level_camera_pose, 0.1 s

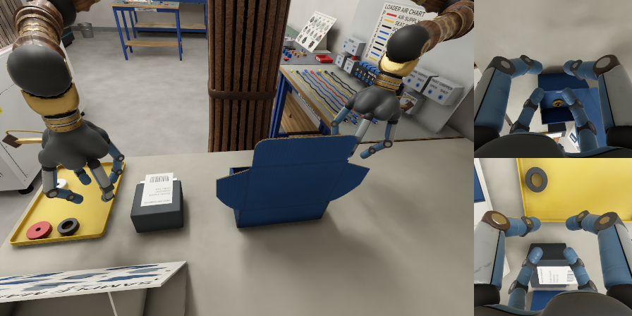R -326 434 381, -3 100 -1, 58 2 81, 63, tips 0 -41 178, 42 0 179, 0 42 179, -42 0 179. L 364 392 536, -15 98 -16, 82 4 -57, 55, tips 0 37 179, 37 0 179, 0 -37 179, -37 0 179. Base. Camera 549, 4 64 76, 100 -6 0
R418609345497600499558502581063t500500500i500500500m500500500r500500500 L591598384485598484582504443055t500500500i500500500m500500500r500500500 B500500500

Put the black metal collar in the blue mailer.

R407612340499600500558501581063i500500501
